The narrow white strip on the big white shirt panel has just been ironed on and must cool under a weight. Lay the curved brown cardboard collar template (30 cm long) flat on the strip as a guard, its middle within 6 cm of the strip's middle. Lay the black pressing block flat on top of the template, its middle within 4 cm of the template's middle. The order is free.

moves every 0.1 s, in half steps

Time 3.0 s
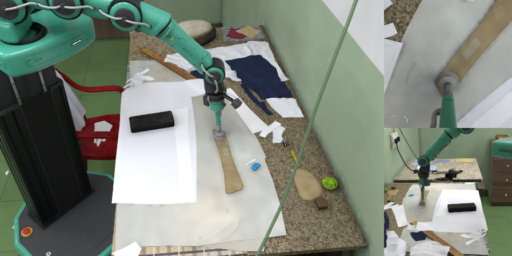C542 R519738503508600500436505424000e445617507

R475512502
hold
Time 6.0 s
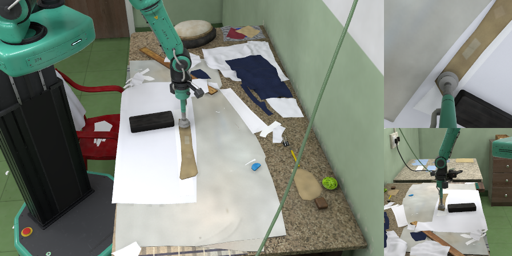C542 R487736518501600500431501428040e441596517

hold
hold
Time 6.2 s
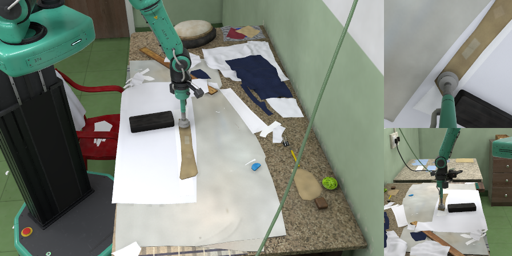C542 R487736518501600500431501428040e441596517

hold
hold
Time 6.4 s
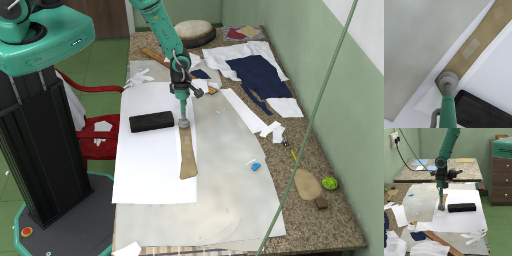C542 R487736518501600500431501428040e441596517

hold
R494500500
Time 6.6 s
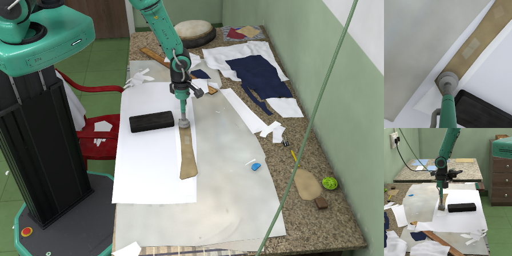C542 R487736518501600500431501428040e441596517

hold
hold
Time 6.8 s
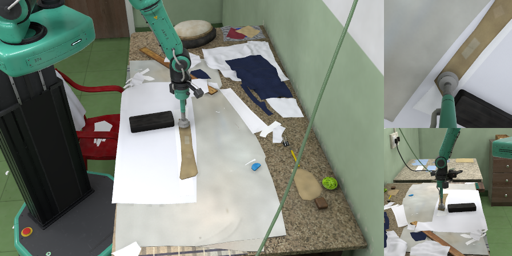C542 R487736518501600500431501428040e441596517

hold
R494480500
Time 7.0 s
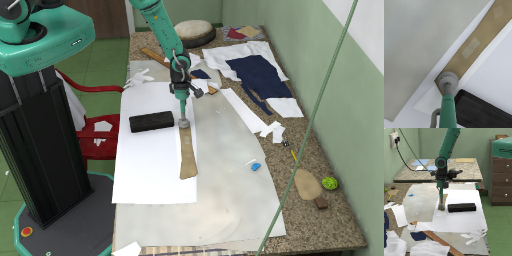C542 R486736518501600500431501428040e441596517

R489458501
R477438501
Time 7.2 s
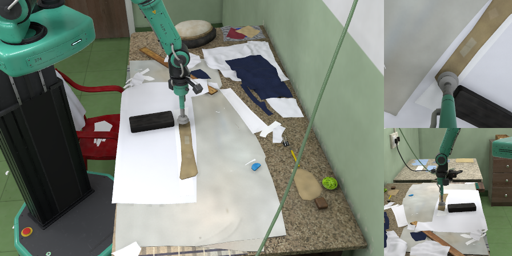C542 R485730518501600500431501428040e440592517

R456432504
R431440506501500501500
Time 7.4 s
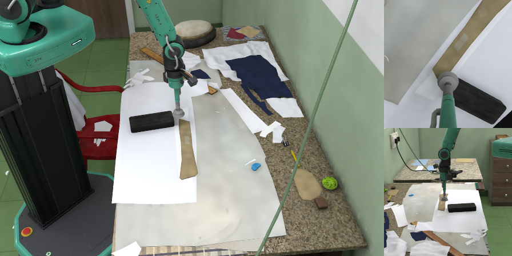C542 R480723518502600500431501428040e437584517

R410458508
R401478509
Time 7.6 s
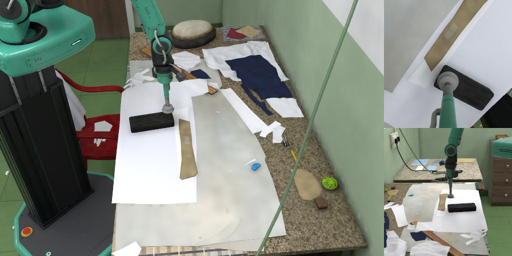C542 R471719519501600501431502428040e434576517

R407490509
R424498507
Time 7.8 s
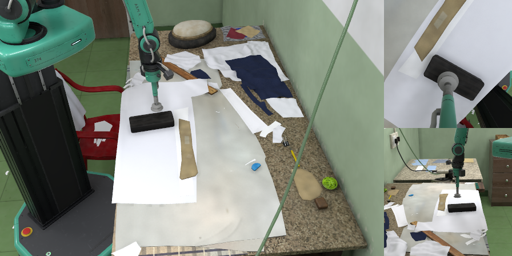C542 R461718520501600501431501428040e431573518

R445500505
R468502503
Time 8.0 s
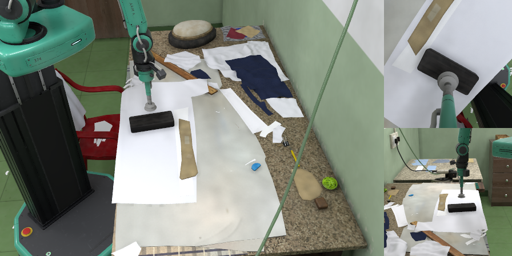C542 R456718520501600501431501428040e429571519

R489502501499500501500
hold
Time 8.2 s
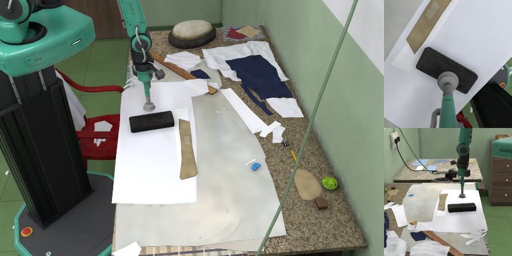C542 R456718520500600501431501428040e429571519

R496500499
R496504502499500499460
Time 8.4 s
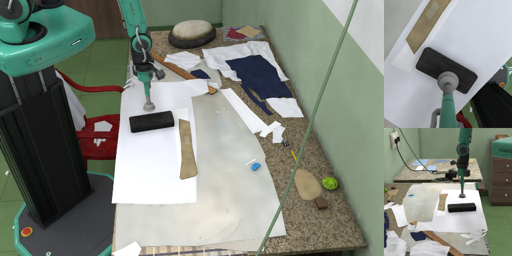C542 R456718520500600501431501428040e429571519

R499526501
R499548501
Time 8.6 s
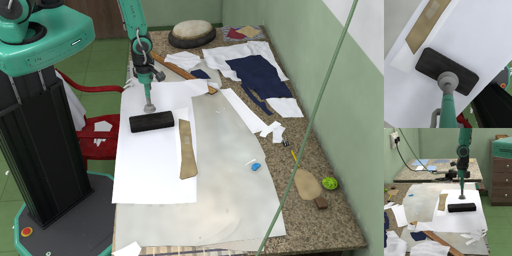C542 R456722520500600501431501428000e430573519

R497556500
R496552502
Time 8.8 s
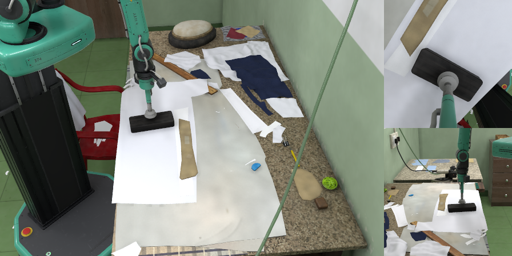C542 R456728520500600501431501428000e433579520

R496538502
R497526500
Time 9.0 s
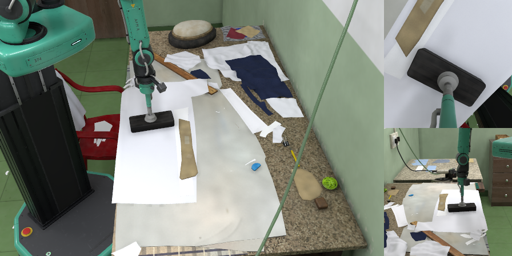C542 R456731520500600501431501428000e434583520

R499512499
hold
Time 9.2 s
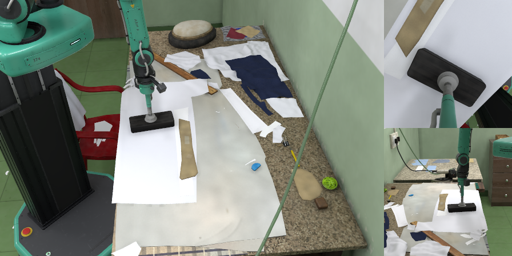C542 R456731520500600501431501428000e435584520

R499502499
R497492500500498500500
